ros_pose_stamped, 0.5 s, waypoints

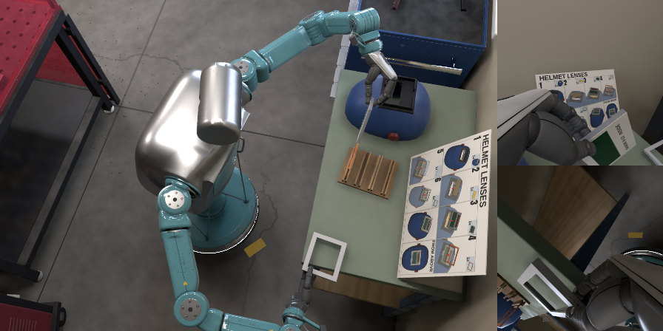R 560 -232 888, -15 97 21, -3 20 -98, 0, tips 16 39 123, 22 52 124, 5 51 125. L 548 239 1151, -1 -74 -67, -100 1 0, 2, tips 17 -37 125, 22 -54 125, 8 -54 124. Base. Camera 562 -501 2244, -22 35 -91, 91 42 -6
right_pose: {position: {x: 0.5600, y: -0.2319, z: 0.8882}, orientation: {x: -0.628, y: -0.047, z: 0.060, w: 0.775}}
right_gripper: {position: 0.0000}
right_thumb: {thumb_x: 0.0161, thumb_y: 0.0390, thumb_z: 0.1234}
right_index: {index_x: 0.0216, index_y: 0.0517, index_z: 0.1244}
right_middle: {middle_x: 0.0049, middle_y: 0.0515, middle_z: 0.1246}
left_pose: {position: {x: 0.5485, y: 0.2394, z: 1.1511}, orientation: {x: 0.644, y: -0.648, z: 0.286, w: 0.291}}
left_gripper: {position: 0.0024}
left_thumb: {thumb_x: 0.0166, thumb_y: -0.0367, thumb_z: 0.1247}
left_index: {index_x: 0.0222, index_y: -0.0543, index_z: 0.1248}
left_middle: {middle_x: 0.0084, middle_y: -0.0537, middle_z: 0.1242}
base: {forward: 0.0000, left: 0.0000, turn_left: 0.000}

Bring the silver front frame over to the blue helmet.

right_pose: {position: {x: 0.5588, y: -0.2322, z: 0.8889}, orientation: {x: -0.628, y: -0.047, z: 0.059, w: 0.775}}
right_thumb: {thumb_x: 0.0205, thumb_y: 0.0745, thumb_z: 0.1034}
right_index: {index_x: 0.0186, index_y: 0.0290, index_z: 0.1116}
right_middle: {middle_x: 0.0050, middle_y: 0.0397, middle_z: 0.1185}
left_pose: {position: {x: 0.5470, y: 0.2394, z: 1.1522}, orientation: {x: 0.643, y: -0.648, z: 0.287, w: 0.290}}
left_gripper: {position: 0.0000}
left_thumb: {thumb_x: 0.0201, thumb_y: -0.0750, thumb_z: 0.1044}
left_index: {index_x: 0.0191, index_y: -0.0325, index_z: 0.1133}
left_middle: {middle_x: 0.0049, middle_y: -0.0405, middle_z: 0.1170}
base: {forward: -0.0612, left: 0.0431, turn_left: -0.220}
